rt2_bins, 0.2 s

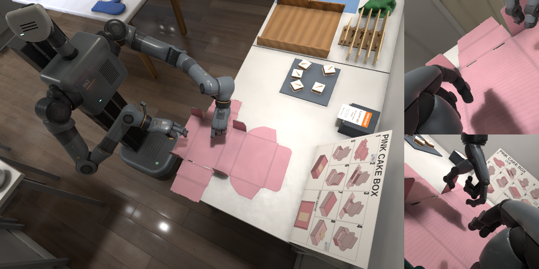R 476 -51 881, 28 7 -96, 93 21 29, 92, tips 17 -8 123, 28 100 126, 6 101 124, -13 40 67. L 654 48 859, 0 1 -100, -19 98 1, 29, tips 17 -15 108, 27 -77 109, 6 -44 75, -13 -40 67. Base. Camera 922 -344 1768, -32 33 -89, 89 43 -17

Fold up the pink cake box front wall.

0 129 129 99 131 121 127 59 128 131 128 127 125 128 128 123 128 128 128 128 128 129 102 128 128 126 179 128 128 128 128 128 128 128 128 128 128 128 128 128 128 128
